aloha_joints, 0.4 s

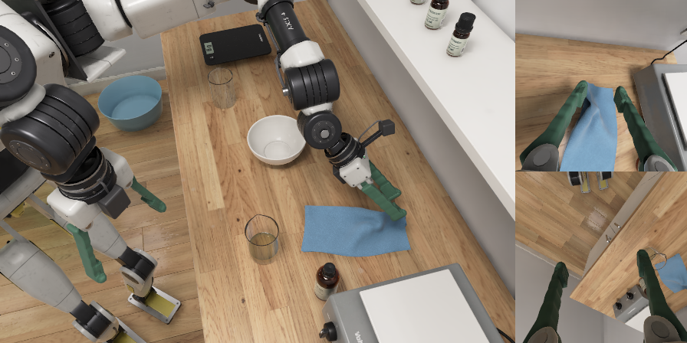R joints 157 1 -97 102 -75 37 -167, 434 17 274, 0 0 -100, 0 100 0, 124. L joints 129 49 -119 97 -41 -31 -17, 757 410 85, 70 11 -70, 42 -86 29, 50. Torso joints 456. Camera 792 -105 828, -36 48 -80, 85 53 -6
[2.255, 0.863, -2.076, 1.695, -0.718, -0.549, -0.302, 0.40, 2.734, 0.022, -1.696, 1.773, -1.308, 0.646, -2.917, 1.00, 0.456]

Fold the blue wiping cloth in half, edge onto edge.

[2.382, 0.868, -2.158, 1.704, -0.744, -0.305, -0.737, 0.40, 2.737, 0.023, -1.694, 1.773, -1.309, 0.647, -2.917, 1.00, 0.455]
